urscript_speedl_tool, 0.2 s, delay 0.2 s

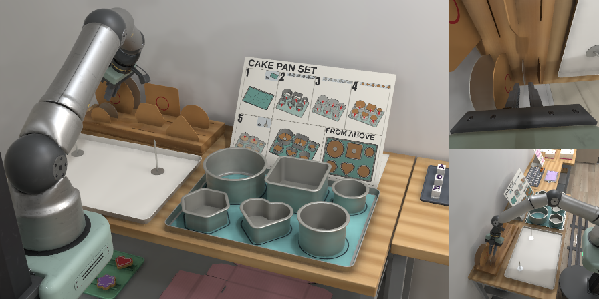R -381 783 1759, -42 86 28, -46 6 -89, 18. Base. Camera 1736, -2 49 87, 100 3 0

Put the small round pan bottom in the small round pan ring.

speedl(in_tool([0.030, 0.006, 0.050, 0.00, 0.00, 0.00]), a=5)
rq_move(214)
set_base([0.000, 0.000, 0.00])
